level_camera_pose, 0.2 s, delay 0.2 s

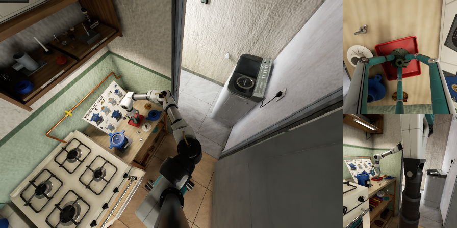R -350 1158 534, 0 100 0, -45 0 89, 37, tips 0 -25 199, 22 12 199, -21 12 199. Base. Camera 1986, 0 89 46, 100 0 0
R412789384500600500455500589037t500500500i500500500m500500500 B500500500

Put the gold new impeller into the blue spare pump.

R412786384500600500455500589041t500499500i502501500m498501500
